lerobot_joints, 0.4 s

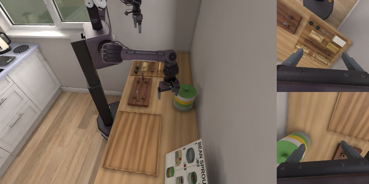R joints 8 123 -23 101 -70 29 14, 349 -551 232, 0 0 -100, -99 13 0, 101. L joints 156 28 -118 112 -76 54 167, 383 108 394, 0 0 -100, 0 100 0, 110. Torso joints 784. Base. Camera 10 -1100 956, 18 66 -73, 94 -33 -7
{"right_j1.pos": 8.0, "right_j2.pos": 122.7, "right_j3.pos": -22.8, "right_j4.pos": 100.7, "right_j5.pos": -70.3, "right_j6.pos": 29.4, "right_j7.pos": 14.3, "right_grip.pos": 92, "left_j1.pos": 155.5, "left_j2.pos": 27.9, "left_j3.pos": -117.8, "left_j4.pos": 112.4, "left_j5.pos": -76.4, "left_j6.pos": 54.4, "left_j7.pos": 166.6, "left_grip.pos": 100, "t1.pos": 784.1, "forward.pos": 0.0, "left.pos": 0.0, "turn_left.pos": 0.0}

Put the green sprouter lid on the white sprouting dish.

{"right_j1.pos": 20.6, "right_j2.pos": 126.3, "right_j3.pos": -36.6, "right_j4.pos": 105.8, "right_j5.pos": -68.8, "right_j6.pos": 29.4, "right_j7.pos": 10.8, "right_grip.pos": 98, "left_j1.pos": 155.4, "left_j2.pos": 27.8, "left_j3.pos": -117.9, "left_j4.pos": 112.3, "left_j5.pos": -76.4, "left_j6.pos": 54.3, "left_j7.pos": 166.5, "left_grip.pos": 100, "t1.pos": 784.2, "forward.pos": 0.1, "left.pos": 0.1, "turn_left.pos": 0.0}
